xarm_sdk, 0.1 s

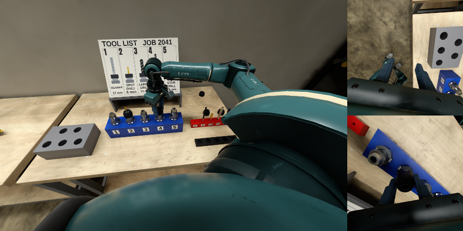R 456 -264 941, 0 0 -100, -35 94 0, 40. L 493 266 1052, 0 0 -100, 64 -77 0, 50. Base. Head -40 46. Camera 91 -52 1331, 53 -45 -72, -64 -76 0
right.set_servo_cartesian([455.7, -263.6, 940.8, -180.0, 0.0, -159.5])
right.set_gripper_position(312)
left.set_servo_cartesian([492.7, 266.3, 1051.9, -180.0, -0.1, 40.0])
left.set_gripper_position(385)
base.move(0.0, 0.0, 0.0)
head.move(-40.1, 45.7)

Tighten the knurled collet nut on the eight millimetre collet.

right.set_servo_cartesian([456.0, -263.9, 940.8, -180.0, 0.0, -162.3])
right.set_gripper_position(274)
left.set_servo_cartesian([492.8, 266.2, 1051.8, -180.1, -0.2, 40.0])
